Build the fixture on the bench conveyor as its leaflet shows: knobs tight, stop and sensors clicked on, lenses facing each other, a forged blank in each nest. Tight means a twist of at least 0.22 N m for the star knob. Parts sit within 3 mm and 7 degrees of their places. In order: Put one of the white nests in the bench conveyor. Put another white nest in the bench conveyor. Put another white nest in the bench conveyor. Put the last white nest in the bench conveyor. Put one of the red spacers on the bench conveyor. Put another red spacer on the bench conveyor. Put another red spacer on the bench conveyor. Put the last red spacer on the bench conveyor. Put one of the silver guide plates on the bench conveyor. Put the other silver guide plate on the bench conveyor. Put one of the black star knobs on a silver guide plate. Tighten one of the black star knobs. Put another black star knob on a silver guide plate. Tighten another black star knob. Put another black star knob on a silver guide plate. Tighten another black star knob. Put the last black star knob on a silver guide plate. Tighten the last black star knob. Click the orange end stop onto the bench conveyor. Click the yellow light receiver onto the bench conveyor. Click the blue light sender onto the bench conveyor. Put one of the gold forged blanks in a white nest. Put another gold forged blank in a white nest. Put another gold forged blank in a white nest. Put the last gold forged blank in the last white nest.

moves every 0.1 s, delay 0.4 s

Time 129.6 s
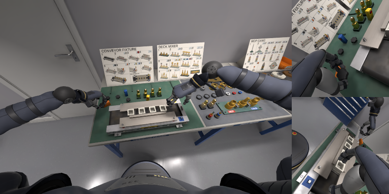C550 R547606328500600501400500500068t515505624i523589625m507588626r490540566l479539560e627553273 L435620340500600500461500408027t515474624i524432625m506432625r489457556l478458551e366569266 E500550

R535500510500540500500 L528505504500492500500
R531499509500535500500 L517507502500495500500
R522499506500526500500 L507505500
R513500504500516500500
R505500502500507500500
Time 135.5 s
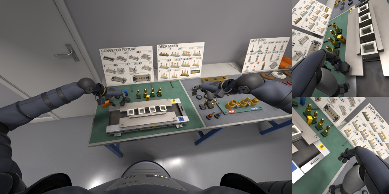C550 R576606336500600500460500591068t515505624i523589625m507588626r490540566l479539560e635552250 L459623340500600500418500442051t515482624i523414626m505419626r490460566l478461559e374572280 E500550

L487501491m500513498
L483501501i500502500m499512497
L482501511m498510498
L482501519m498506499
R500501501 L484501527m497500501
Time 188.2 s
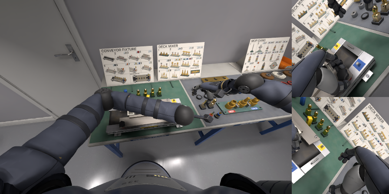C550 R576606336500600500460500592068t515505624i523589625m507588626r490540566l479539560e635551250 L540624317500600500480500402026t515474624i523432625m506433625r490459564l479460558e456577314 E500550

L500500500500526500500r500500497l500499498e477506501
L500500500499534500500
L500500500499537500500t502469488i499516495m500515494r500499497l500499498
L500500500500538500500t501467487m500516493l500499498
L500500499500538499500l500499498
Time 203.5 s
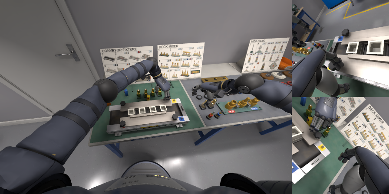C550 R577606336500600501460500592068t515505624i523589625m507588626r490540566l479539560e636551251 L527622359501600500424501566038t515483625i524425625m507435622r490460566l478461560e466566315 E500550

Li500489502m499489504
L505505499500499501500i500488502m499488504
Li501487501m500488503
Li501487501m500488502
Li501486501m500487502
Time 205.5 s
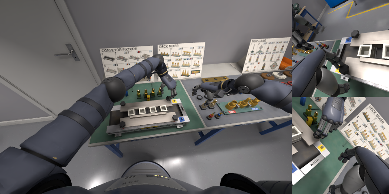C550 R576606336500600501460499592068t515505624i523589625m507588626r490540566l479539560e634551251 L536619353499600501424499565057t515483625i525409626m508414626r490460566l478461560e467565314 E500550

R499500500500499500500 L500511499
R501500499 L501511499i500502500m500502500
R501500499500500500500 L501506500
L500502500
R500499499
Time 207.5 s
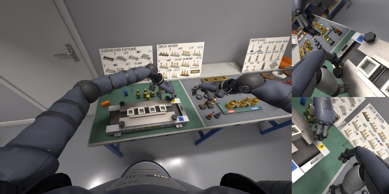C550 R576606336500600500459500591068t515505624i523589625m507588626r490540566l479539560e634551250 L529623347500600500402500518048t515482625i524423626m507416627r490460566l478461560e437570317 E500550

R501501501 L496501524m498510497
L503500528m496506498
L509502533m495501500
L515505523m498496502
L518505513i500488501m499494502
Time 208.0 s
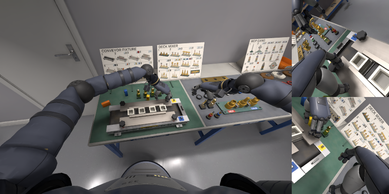C550 R577606337500600501459499591068t515505624i523589625m507588626r490540566l479539560e635551252 L525622353501600500402501519039t515483625i524424626m509432622r490460566l478461560e436570319 E500550

L518504500i500485501m500494502
L515502490i501484501m501496501
L510501482i502485501
L505501476i502489501e489500500
L497501475i502497500e482498501
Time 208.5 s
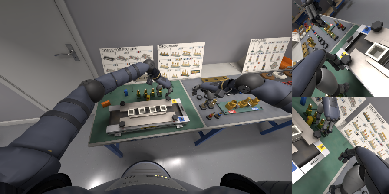C550 R577606336500600500459500591068t515505624i523589625m507588626r490540566l479539560e635551250 L531623359500600499401501517041t515482625i522428624m506425625r490460566l478461560e446569317 E500550

L491499478i501503500
R498500500 L486501482i500507500
L483501490i500507500m501508499
L484501499i500505500m500510499
L486501508m499511498
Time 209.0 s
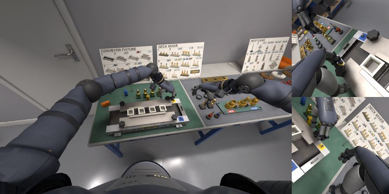C550 R576606336500600500459500591068t515505624i523589625m507588626r490540566l479539560e634551250 L532623349500600500401500517051t515482625i524416625m506417626r490460566l478461560e440569317 E500550

L491501516m498511498
L496501523m498510498
R501501502 L503500529
R502502503 L509502534m495504499
L516506523i499498500m498496501
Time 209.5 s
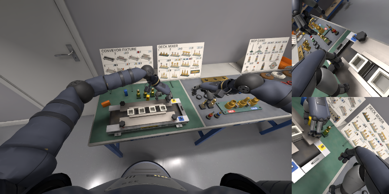C550 R576606336500600501459499591068t515505624i523589625m507588626r490540566l479539560e635551251 L525623349500600499402500520043t515483625i524424625m510425625r490460566l478461560e434570318 E500550

L518505514i499489502m499494502
L518504501i500485503m500494502
R501499498 L516502490i501484502
L510501482i502485501m500498500
R499499499 L504501476i502490500m500499500e488498501
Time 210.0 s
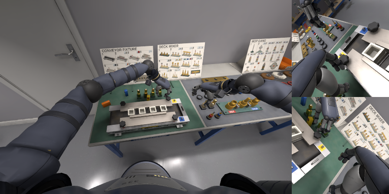C550 R577606336500600500459500591068t515505624i523589625m507588626r490540566l479539560e635551250 L529623360501600499402501518036t515482625i523434624m506428624r490460566l478461560e446569317 E500550

L496501476i502498500
L491500479i501503500
L487501483i500507500
R498499500 L483501489m501508499
L483501498i500504500m501511498
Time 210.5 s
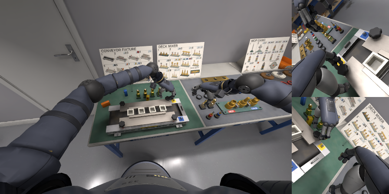C550 R576606336500600500459500591068t515505624i523589625m507588626r490540566l479539560e634551250 L532623351500600500401500517051t515482625i524416626m505418626r490460566l478461560e442569317 E500550

L486501508m500512498
L491500517m499511498
L497500524m498509498
R501501501 L504501529
L509502533m495500500
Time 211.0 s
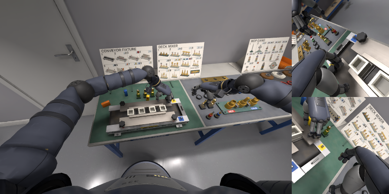C550 R576606336500600500459500591068t515505624i523589625m507588626r490540566l479539560e635551251 L526624348500600499402500519045t515482625i524423626m509423626r490460566l478461560e434570317 E500550

L515505523m497495502
L519504514i499489501m499494502
L519503501i500485501m500494501
R502500499 L516502491i501484502m501496501
R500499499 L510501482i502485501e496498500
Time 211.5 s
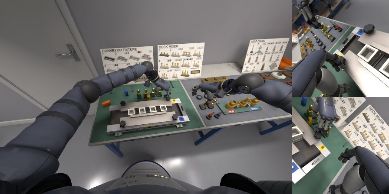C550 R577606336500600500459500591068t515505624i523589625m507588626r490540566l479539560e635551250 L528623359501600499402501518035t515482625i523435624m505429624r490460566l478461560e443570317 E500550

L504501476i502489501
L499500482i502497500
Li501503500
L499500498i500507500
Li500507500m501504499
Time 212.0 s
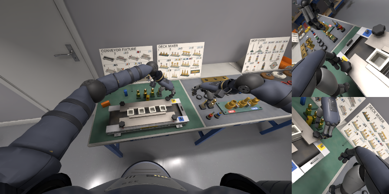C550 R576606336500600500459500591068t515505624i523589625m507588626r490540566l479539560e634551250 L533624354500600500402500517047t515482625i523416626m506424626r490460566l478461560e444569317 E500550

Li500505500
L503500498i500505500m502505499
L508500497500500501500i499506500
L508500498500489501500i499505499m501505499
L505500499500474500500i500500499m500503499
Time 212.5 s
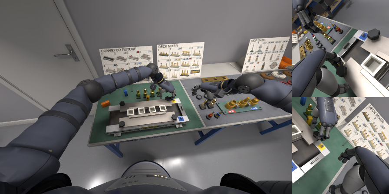C550 R576606336500600500459500591068t515505624i523589625m507588626r490540566l479539560e634551250 L533624352500600500401500517047t515482625i524420626m506421626r490460566l478461560e443569317 E500550

L501500500500466500500i500498500m499499500
L500499500500464499500m499497501
L500500499500464499500e490502499
L501500499500463500500e498518496
L501500501500460500500
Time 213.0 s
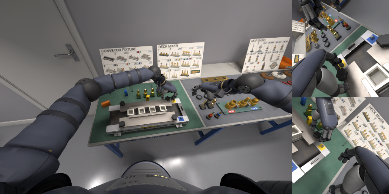C550 R576606336500600500459500591068t515505624i523589625m507588626r490540566l479539560e635551250 L536624352499600500401499485042t515482625i524425625m507426625r490460566l478461560e440566318 E500550

L500499501500457500500
L500500500500454501500
L501500500500451501500
L501500500500449500500
L500500500500451501500e542505493
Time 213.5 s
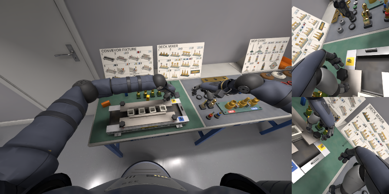C550 R576606336500600500459500591068t515505624i523589625m507588626r490540566l479539560e635551250 L536624352500600499443499418044t515482625i523424626m506424626r490460566l478461560e440570317 E500550

L499501499500469501500
L499500499500488501500
hold
L499500500
hold
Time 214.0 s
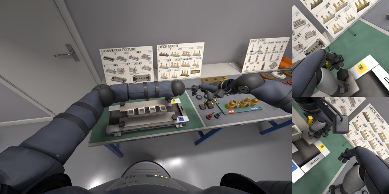C550 R576606336500600500459500591068t515505624i523589625m507588626r490540566l479539560e634551250 L536624352501600500513500401044t515482625i523424626m506424626r490460566l478461560e458573314 E500550

L501501500500500501500
L501502501t500496500i500504500m500504500
Lt500494500i500505500m500506500
Li500505500
Lt500495500i500505500m500506500
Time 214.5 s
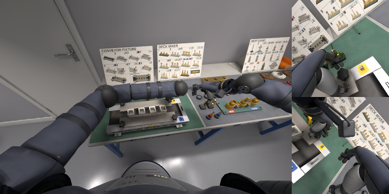C550 R576606336500600500459500591068t515505624i523589625m507588626r490540566l479539560e635551250 L536624352500600500515500401044t515482625i523424626m506424626r490460566l478461560e459573314 E500550

Lt500495500i500505500m500506500
Lt500501500i500506500m500506500
Lt500501500i500503500m500501500
Lt501486496i500506498m500506497r500500499l501499499
Lt502472491i499511496m500512494r500500497l501500497
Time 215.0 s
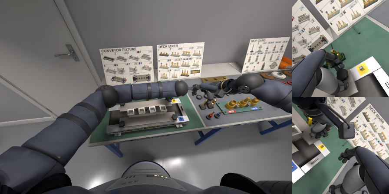C550 R576606336500600500459500591068t515505624i523589625m507588626r490540566l479539560e635551250 L536624352500600500515500401029t515476625i523431626m506432626r490460566l478461560e459574314 E500550

Lt504462485i498516494m499517492l501500497
L500500500500501500500t504465486r500500497
L500499500500507500500i497516495r500500497l501500497
L499499500500515500500r500500497
L499499501500526500500r500500497l500500498e477494506
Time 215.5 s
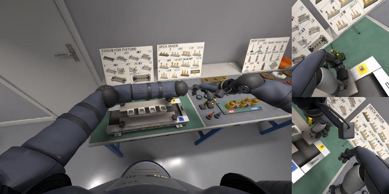C550 R576606336500600500459500591068t515505624i523589625m507588626r490540566l479539560e635551250 L536624352500600500515500401025t515474624i524433625m506434625r490460563l479461557e459574314 E500550

L500500501500535500500i498517494r500500497l500500498
L500500500500539500500
L500499500500540500500
L500500500500540499500t500466486i499518494r500499498l500499499e475494502
L500500500500540499500
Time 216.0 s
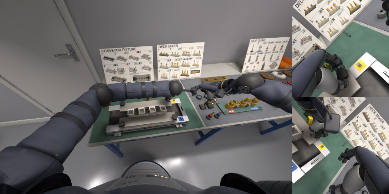C550 R576606336500600500459500591068t515505624i523589625m507588626r490540566l479539560e635551250 L536624352499600500471500404025t518474624i523433625m505435625r491460559l479461553e450572316 E500550

L500499499500540500500t498466487m501515494l500499499
L500499499500539500500t497467487r499499499l500499499e494494501
L501499499500538499500
L501499499500537500500
L500499498500538500500t493467487m501514494r500498499l500499499
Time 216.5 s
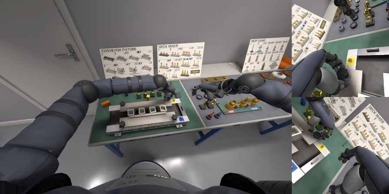C550 R576606336500600500459500591068t515505624i523589625m507588626r490540566l479539560e635551250 L536624352499600500414499450024t520473624i524432625m505435625r491459557l479460552e439569317 E500550

L500500497500541500500t490467486i498519494
L500500497500542500500e534499498
L499499497500542500500t486468486m500513494
L499499500500486500500e487503500
Lt483468486
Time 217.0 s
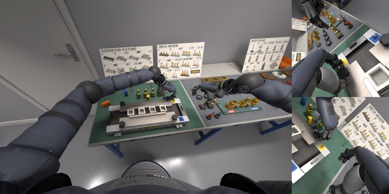C550 R576606336500600500459500591068t515505624i523589625m507588626r490540566l479539560e635551250 L536624353500600501401500510023t525472624i524432625m505436625r490457556l478458551e445571316 E500550

hold
Li497516495m501516493
Lt490468487m501518493
L500499503501507500500
L500500502501520500500e520496500
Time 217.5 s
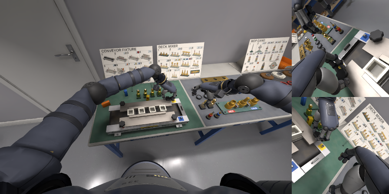C550 R577606336500600500459500591068t515505624i523589625m507588626r490540566l479539560e635551251 L536625352500600500401500513024t518472624i525434625m505433625r490457556l478458550e447572317 E500550

L500500502500523500500
L500500501500514500500e514493500
Lt494467486m500515494
Lt505471489i497518494m500513494
Lt518479492i497515495m499512494
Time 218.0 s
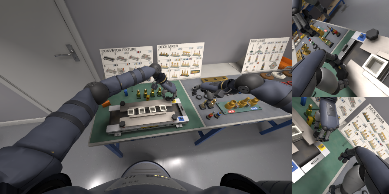C550 R576607336500600500459500591068t515505624i523589625m507588626r490540566l479539560e635551250 L536625352501600500406501535023t510473624i525433625m506436625r490457556l478458550e452571316 E500550

L497499499500500500500t519483494i496518494m499514493
Lm499514494
Lt517482494m499513495
Lt517482493i497519494
Lt516482493m499513494
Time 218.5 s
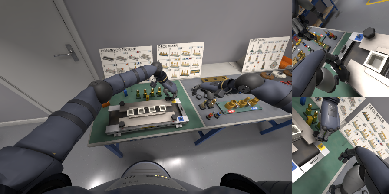C550 R576607336500600500459500591068t515505624i523589625m507588626r490540566l479539560e634551250 L537624353502600500407501537000t501455617i524437625m507443623r490457556l478458550e453569316 E500550

Lt514487495i497518494m499513494
Lt514487494i497519493
Lt512487494m497514494
Lt511494496i497514494m497511495r500500501l500500501
Lt506512503i499500498m499498499r500503503l501501503
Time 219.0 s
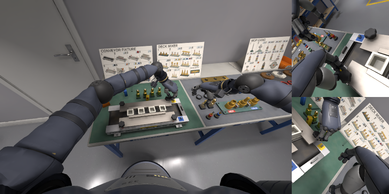C550 R576607336500600500459500591068t515505624i523589625m507588626r490540566l479539560e634551250 L538624353502600501407501537000t504447616i524440625m508444624r490457556l478458550e453569316 E500550

Lt510533507i499487500m501484501r500503506l501502507
Lt509537508i500483501m500483502r500501506l500502505
Lt511543510i500483501m499484502r500500504l500501503
Lt514542508i500492500m499492500r500500502l500500502
Lt517539506r500500502
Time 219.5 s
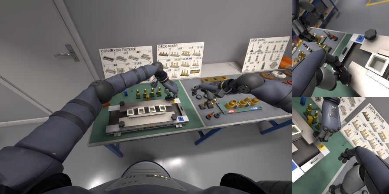C550 R576607336500600500459500591068t515505624i523589625m507588626r490540566l479539560e634551250 L538623352502600501407502537001t505450614i524435625m508434626r490460560l479460555e453569316 E500550

Lt515527502m500500499r500500502l500500502
R501500500 L499500499t502497501r500500502
L497498496500500502500t496486501r500500502l501500501
L496498496499488503500t495484501
L497499499499470501500t497491500
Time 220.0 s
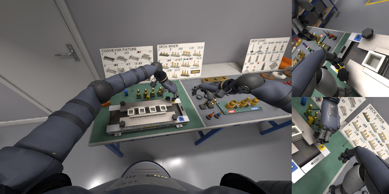C550 R577606336500600500459500591068t515505624i523589625m507588626r490540566l479539560e635551250 L537624352501600501407501537061t520499623i524423625m507423626r490460564l478460558e454569316 E500550

L497499501500461500500e467491504
L499499500500462500500
L500500499500463499500
R500500500 L500500499500463499500e490501500
L500499499500463500500e497520496
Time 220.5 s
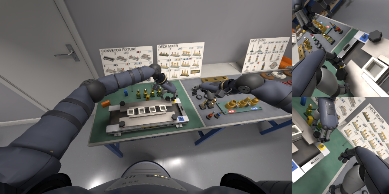C550 R577606336500600500459500591068t515505624i523589625m507588626r490540566l479539560e635551250 L535624352498600500400498502045t516483624i524423625m507423626r490460566l479460559e443567318 E500550

L500499501500469500500e501521495
L500499501500484499500
hold
hold
Lt499496500i500505500m500506500
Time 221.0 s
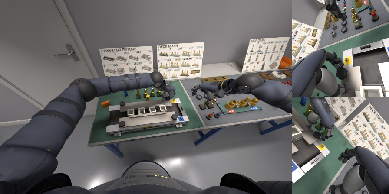C550 R576606336500600500459500591068t515505624i523589625m507588626r490540566l479539560e635551250 L535624352499600499420499440045t516483624i524423625m507423626r490460566l479460559e438570317 E500550

R500499500
Lt500496500i500505500m500506500
Lt500496500i499500500m500506499
Lt500496500i500499500m500501499
Lt500496500i500499500
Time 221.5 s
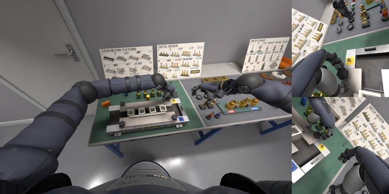C550 R576606336500600500459500591068t515505624i523589625m507588626r490540566l479539560e635551250 L535624352500600499422499437037t515480624i524427625m507428626r490460566l479460559e438571317 E500550

Lt500496500
Lt500496500
Lt500496500
Lt500496500
Lt500500499i500501500
Lt501491497i500505499m499505498r500500499l500500499
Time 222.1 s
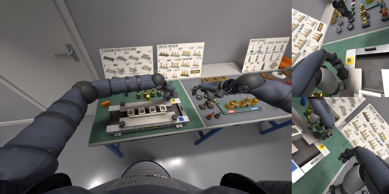C550 R576606336500600500459500591068t515505624i523589625m507588626r490540566l479539560e635551250 L535624352500600499422499437031t515473624i524426625m507428625r490460566l479460559e438571317 E500550

L500500500t502482494i499510498m499510497r500500497l500500497
Lt502476492i499513497m499513496
L500499500500503500500t502478493m500511497r500500497
L500499500500511500500r500500497l501499498
L500500500500520500500l501499498
L500500499500528500500t501475491i498513497m500512496r500500497l500500498
L501500498500526500500t499471488i498515496m500513495l500500498
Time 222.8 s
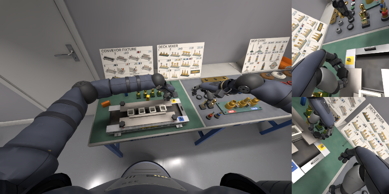C550 R576606336500600500459500591068t515505624i523589625m507588626r490540566l479539560e635551250 L535624352499600499420499440026t516470624i524428625m506430625r490460562l479460556e438571317 E500550

L501500497500514500500t497469486i498518495m500514494r500499497l500500498
L501499497500505500500t495469487m501513495l500499498
Lt494470487r500499498l500499498
Lt493470487r499499498
L501500496500506500500
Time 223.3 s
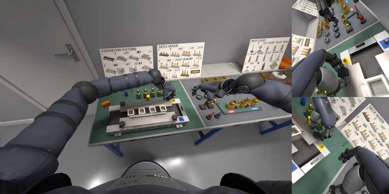C550 R576606336500600500459500591068t515505624i523589625m507588626r490540566l479539560e635551250 L535624352499600500404499471024t522469624i523427625m505432624r490460559l479460553e438571317 E500550

L501500496500516500500t492470486r499499499
L501500496499519500500
L502499495499512500500t489471487m501512495r500499499
L502499494
hold
